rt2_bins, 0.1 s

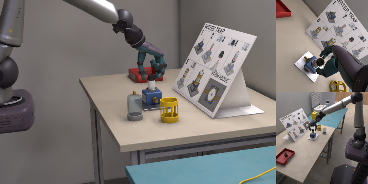R 580 1 112, -1 -2 -100, 97 23 -1, 42, tips 15 18 124, 24 75 125, 6 75 125, -10 40 66, -21 39 59. Base. Camera 137 -1566 494, 23 94 -26, 97 -25 -3

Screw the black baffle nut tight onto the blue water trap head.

0 128 128 128 128 127 161 142 128 128 128 128 128 128 128 128 128 128 128 128 128 128 128 128 128 128
